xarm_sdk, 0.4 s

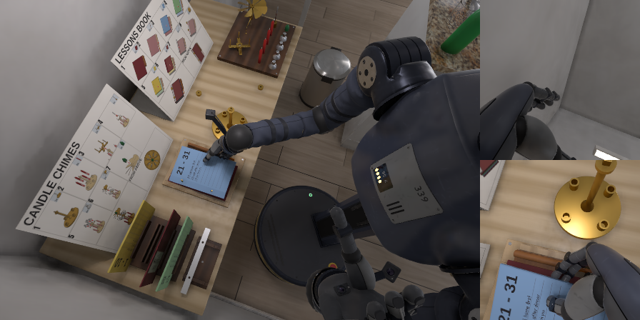R 452 -282 59, 66 18 -73, -49 -64 -60, 22, tips 15 28 125, 24 65 125, 5 64 125, -10 41 62, -22 40 57. L 318 81 620, 16 -70 70, -3 -71 -70, 96, tips 15 12 123, 21 -106 124, 4 -106 125, -13 -107 122, -28 -104 102. Camera 462 65 898, -12 -35 -93, -98 20 6
right.set_servo_cartesian([452.3, -282.0, 59.2, -140.5, -19.7, -52.9])
right.set_gripper_position(194)
right.move_thumb(15.0, 27.7, 124.6)
right.move_index(23.5, 65.2, 125.3)
right.move_middle(5.4, 64.1, 125.4)
right.move_ring(-10.0, 40.8, 62.3)
right.move_little(-21.8, 39.6, 57.2)
left.set_servo_cartesian([318.2, 81.4, 620.3, -45.1, -8.0, -174.6])
left.set_gripper_position(850)
left.move_thumb(15.1, 12.0, 123.1)
left.move_index(21.1, -105.6, 124.2)
left.move_middle(4.0, -106.2, 125.3)
left.move_ring(-12.6, -106.9, 121.5)
left.move_little(-28.1, -104.4, 102.2)

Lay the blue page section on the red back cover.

right.set_servo_cartesian([442.9, -298.2, 61.1, -148.2, -22.6, -50.3])
right.set_gripper_position(190)
right.move_thumb(15.3, 28.3, 124.8)
right.move_index(23.6, 65.0, 125.2)
right.move_middle(6.3, 64.5, 125.3)
right.move_ring(-9.9, 40.8, 64.3)
right.move_little(-20.3, 39.1, 60.2)
left.set_servo_cartesian([318.9, 82.3, 619.8, -45.1, -8.0, -174.6])
